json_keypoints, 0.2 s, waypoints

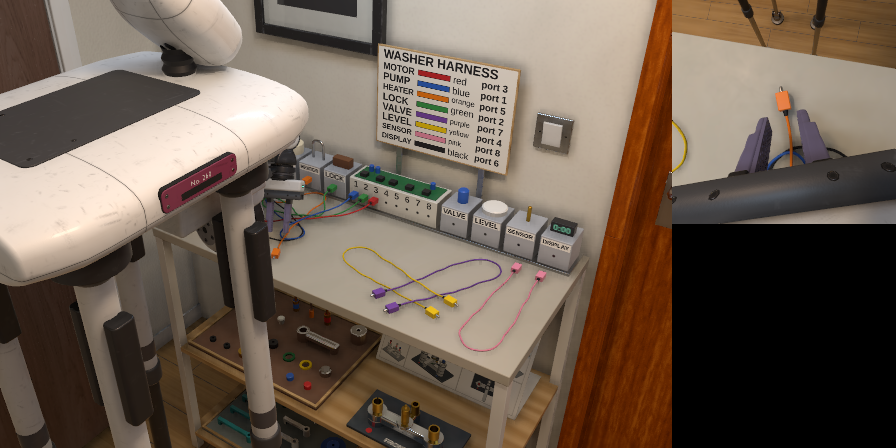R 567 164 63, -43 -19 -88, -41 91 0, 30. Base. Camera -544 -790 965, 70 49 -52, 57 -82 -1
{"arm": {"points": [618.5, 187.3, 168.6, 577.6, 141.3, 62.7, 557.4, 186.8, 62.4]}, "base": [0.0, 0.0, 0.000]}

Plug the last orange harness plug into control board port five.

{"arm": {"points": [617.8, 187.2, 167.3, 576.9, 141.2, 61.3, 556.6, 186.6, 61.1]}, "base": [0.1, -0.4, -0.001]}
